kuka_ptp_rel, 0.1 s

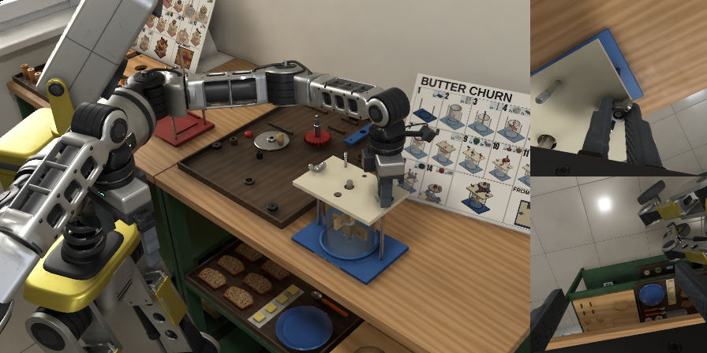R joints 118 57 -71 130 -49 110 -162, 250 -198 332, 0 0 -100, -91 41 0, 110. L joints 88 28 -75 62 82 -101 -124, 570 205 181, 0 0 -100, 39 -92 0, 15. Torso joints 437. Base. Camera 756 -806 970, -33 75 -58, 93 35 -7

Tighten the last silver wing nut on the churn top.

R: PTP_REL {A1 0.14, A2 -0.14, A3 0.03, A4 -0.29, A5 0.13, A6 0.17, A7 -0.04}
L: PTP_REL {A1 0.17, A2 -0.07, A3 -0.04, A4 -0.16, A5 0.09, A6 -0.04, A7 -11.23}
L: GRIP(0.0)
SET_torso({t1 -1.5})
